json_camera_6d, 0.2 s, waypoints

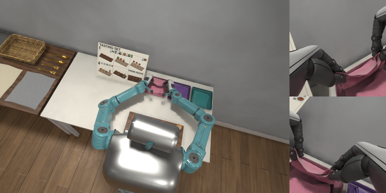R 171 -105 1371, -41 -7 91, 26 -96 5, 0, tips 15 38 126, 22 52 126, 4 50 126. L 63 -135 1374, 31 13 94, -26 96 -5, 0, tips 16 -40 125, 23 -50 125, 5 -48 125. Base. Camera 2051, 10 -45 -89
{"right": {"position": [0.171, -0.105, 1.371], "rotation": [-0.874, -0.257, -0.413, 0.261, -0.964, 0.049], "gripper": 0.000, "thumb": [0.015, 0.038, 0.126], "index": [0.022, 0.052, 0.126], "middle": [0.004, 0.050, 0.126]}, "left": {"position": [0.063, -0.135, 1.374], "rotation": [0.915, 0.233, -0.330, -0.261, 0.964, -0.045], "gripper": 0.000, "thumb": [0.016, -0.040, 0.125], "index": [0.023, -0.050, 0.125], "middle": [0.005, -0.048, 0.125]}, "base": [0.000, 0.000, 0.000]}

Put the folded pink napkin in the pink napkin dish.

{"right": {"position": [0.166, -0.089, 1.376], "rotation": [-0.874, -0.255, -0.413, 0.259, -0.965, 0.048], "gripper": 0.000, "thumb": [0.018, 0.068, 0.113], "index": [0.019, 0.034, 0.118], "middle": [0.005, 0.042, 0.121]}, "left": {"position": [0.058, -0.119, 1.378], "rotation": [0.910, 0.229, -0.346, -0.261, 0.964, -0.046], "gripper": 0.001, "thumb": [0.018, -0.067, 0.113], "index": [0.019, -0.033, 0.118], "middle": [0.005, -0.040, 0.121]}, "base": [0.000, 0.000, 0.000]}
